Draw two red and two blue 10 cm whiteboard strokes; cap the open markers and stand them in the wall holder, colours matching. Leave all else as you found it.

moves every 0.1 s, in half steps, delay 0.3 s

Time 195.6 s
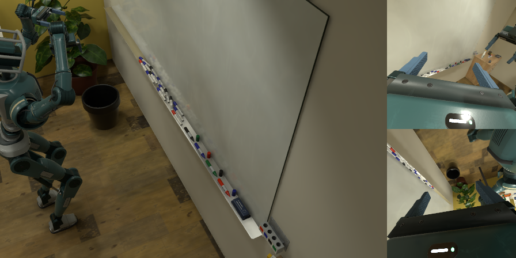C546 R352786659495590543403507475110e362790582 L327779727596507474474502404110e257840775

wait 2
B501498500
B503495499
B505492499
B506490499
B507488499
B508486498
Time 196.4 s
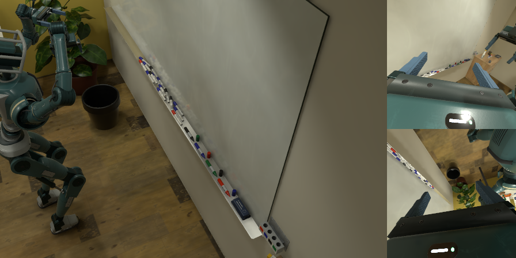C546 R353786658496590543403507475110e364790581 L329779726596507474473502404110e259840774

B510483497
B511481497
B513479497
B514476497
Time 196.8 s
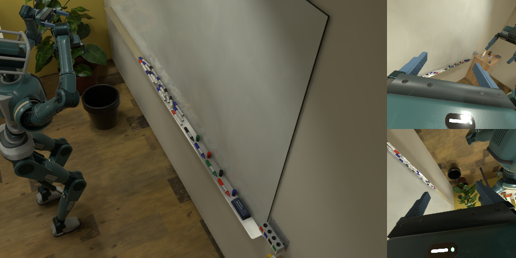C546 R359786654496590543403507476110e369790577 L335779722596507473473502404110e266840771

B515474497
B516473497
B517471496
B518469496
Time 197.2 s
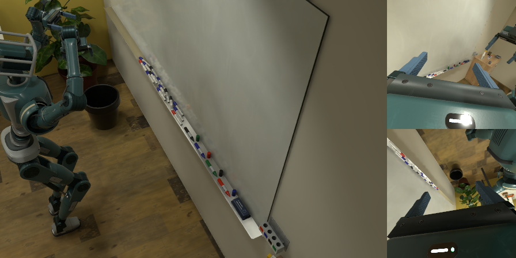C546 R370786648496590543403507477110e379790571 L347779717596507472472502404110e277840766

B518468496
B519466495
B521465495
B522463495
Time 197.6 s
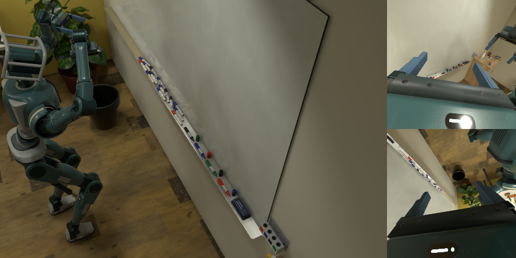C546 R383786641497590543403507478110e392790564 L361779709595507471471502404110e292840760

B522462495
B522461495
B523461495
B524460495
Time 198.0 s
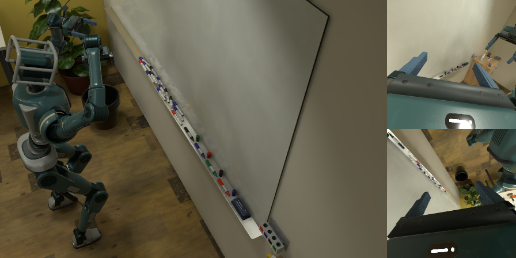C546 R399786631497590543402507479110e406790554 L378780700595507470470502405110e310840751

B524459495
B524458494
B524459494
B524459494
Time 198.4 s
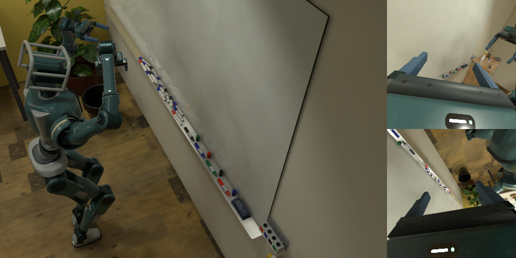C546 R416786620498590543402507481110e423790543 L396780690595507468468502405110e329840742

B524458495
B524458495
B524459495
B524459494
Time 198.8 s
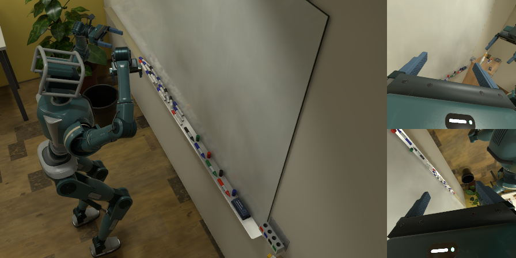C546 R434786609499590543402507482110e439790531 L415780678594507467467502406110e349840732

B524460495
B523460495
B522462495
B522462495
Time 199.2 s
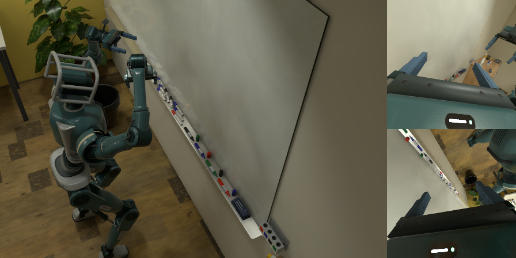C546 R452786597499590544402507484110e455790520 L434779667594507465465502406110e368840722

B521464495
B521465495
B520466495
B519467496
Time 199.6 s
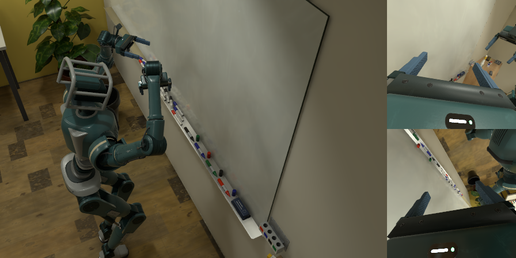C546 R468786586500590544401507485110e470790509 L451779656593507464464502407110e386840712

B517469496
B517471496
B516473497
B515475497
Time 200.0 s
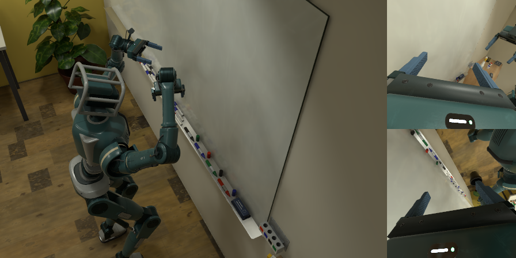C546 R482786576500590544401507487110e483790499 L465779646593507463463502407110e401840703

B513477497
B512479497
B511481497
B510483498
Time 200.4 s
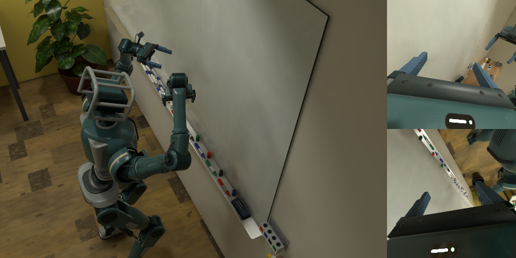C546 R492786569501590544401507487110e493790491 L476779639592507462462502408110e413840696

B509486498
B507488499
B506491499
B504493499
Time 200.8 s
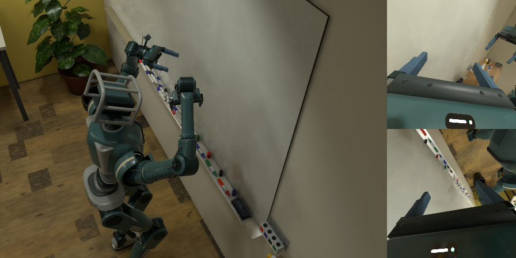C546 R499786563501590544401507488110e499790486 L484779634592507461461502408110e421840692

B503495499
hold
hold
hold
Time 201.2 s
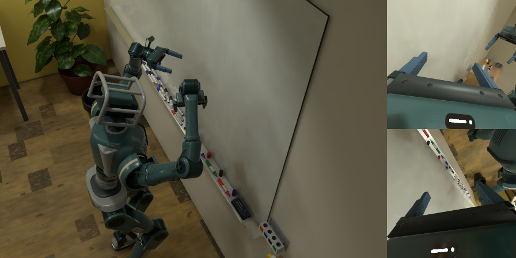C546 R502786561501590544401507488110e502790484 L487779632592507461461502408110e424840690

hold
hold
R502500507507498503460 L505512491503500503460
R502502518518494509460 L513528483509502505460
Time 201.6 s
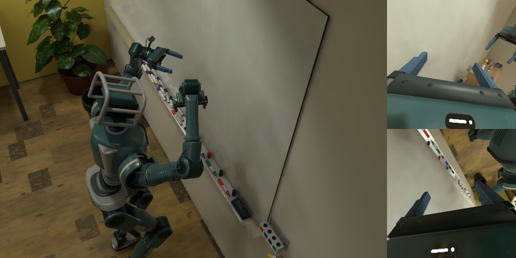C546 R502786561501590544401507488110e502790484 L487779632592507461461502408110e424840689

R502502533534490517460 L524554466517504513460
R506502547550486526460 L534580451523506517460
R508500557563486532460 L539600438528508521460
R509498559569488539460e532586461 L540614434531510525460
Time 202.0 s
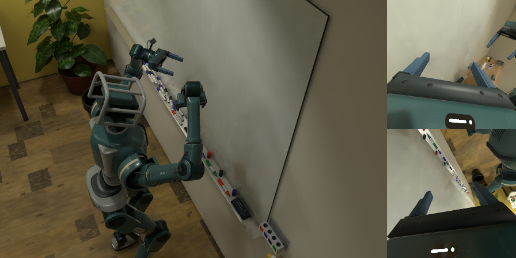C546 R502786565494584555401503485087e505794482 L490785628591514460459506409091e426840689

R511498556571492544461e526590461 L539622431533514525460
R514496548569496548500e519592462 L539624431531514525461
R518498541568502552500e514594465 L537626431531514525500
R525500531564508557500e509590471 L536624433532516523500
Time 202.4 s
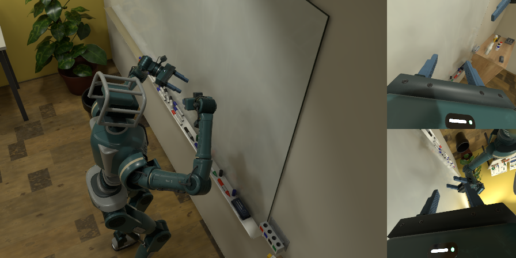C546 R504786576471545584404486474051e511810474 L498808614583538460451518415055e434841685

R530508516557514563500 L533624436530516522500
R536518505548518565500 L529622436528516521500
R539530493537518561500 L525612439527514519500
R540534485524516554500 L524600447524512516500
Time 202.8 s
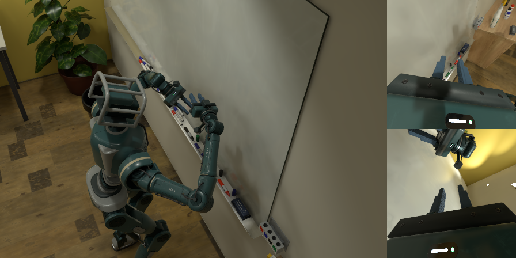C546 R509787583468490594413463467030e513829468 L507835600571560462438527426025e446845678

R541538477517514551500 L523598451524512516500
R539542470514510548500 L523600451522512515500
R541548464513506545500 L524602449523514513500
R541550460513502545500 L525602452524514511500
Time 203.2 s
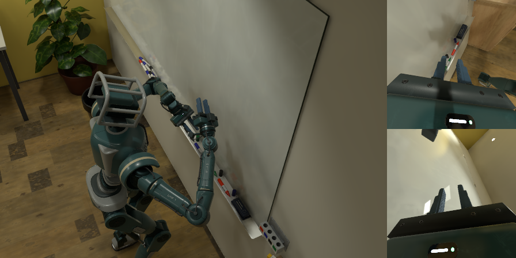C546 R517794580490462592430437466030e511847464 L512857588559575469428531439025e457849669

R538550457513500544500 L527600452522512510500
R542550452513500544500 L532598456519510512500
R546554447515500544500 L542596463517510513500
R549560439518500548500 L553596467513508511500
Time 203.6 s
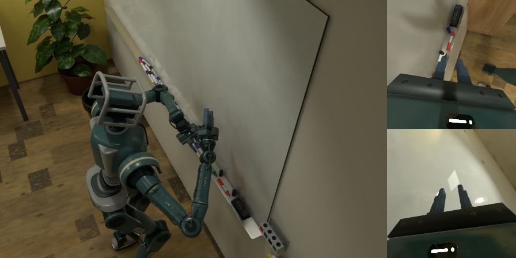C546 R525804572507453588453420462030e503863460 L518879577549584477419534451025e465853657

R550568431519502550500 L566596472507504509500
R551572423521504551500e414552478 L574594475503500508500
R553580417520508555500 L575586477502498505500
R555588412519512557500 L569574477501498503500
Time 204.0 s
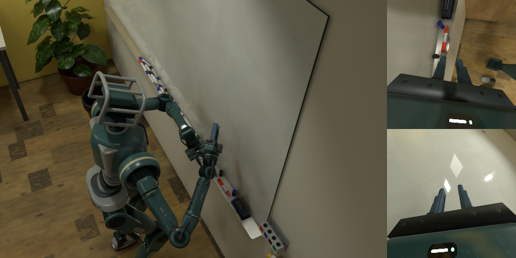C546 R535816559524448582481414452030e489876455 L529899569540590483414531459025e470859645

R553598411516518558500 L551554483
R553606413513520561500 L532534489498498499500
R547614422510520564500 L517514496
R542622430507522567500
